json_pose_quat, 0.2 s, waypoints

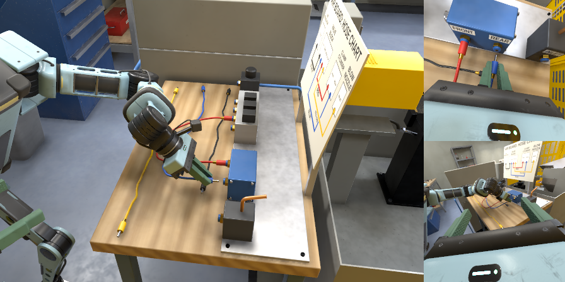R 471 -106 259, 22 97 -7, 97 -22 6, 110. L 648 257 58, 63 19 -75, 29 -96 0, 13. Base. Camera 920 -319 700, -32 71 -63, 91 41 1
{"right": {"position": [0.471, -0.106, 0.259], "rotation": [0.408, -0.557, -0.474, -0.547], "gripper": 0.110}, "left": {"position": [0.648, 0.257, 0.058], "rotation": [0.053, -0.925, -0.139, -0.350], "gripper": 0.013}, "base": [0.000, 0.000, 0.000]}

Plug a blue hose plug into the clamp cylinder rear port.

{"left": {"position": [0.649, 0.258, 0.058], "gripper": 0.000}}
